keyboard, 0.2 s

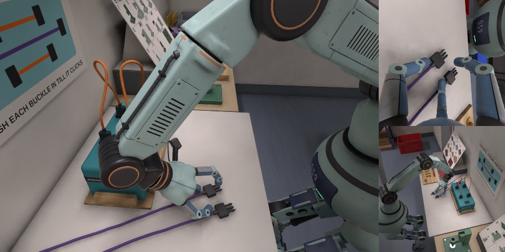R 40 472 352, 64 72 27, 67 -35 -66, 56, tips 0 -36 147, 31 18 147, -31 18 146. Base. Camera 499, 0 61 80, 100 0 0

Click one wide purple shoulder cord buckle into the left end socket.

> a3 w8
